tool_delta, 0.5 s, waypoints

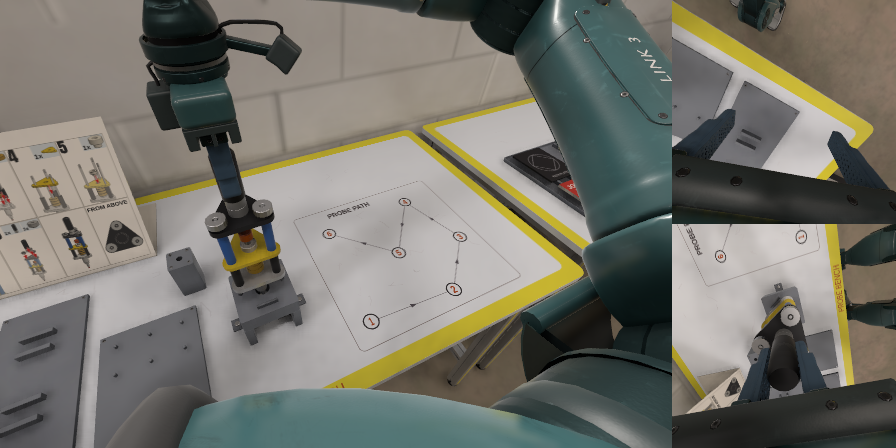R -129 228 299, 0 100 0, 38 0 -93, 28. L -433 388 -14, 0 100 0, -74 0 -68, 110. Base. Head -26 46. Camera 1355, 0 72 70, 100 0 0

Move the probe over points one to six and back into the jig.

R501500510500500500472 L500500499 B500501500 E499500
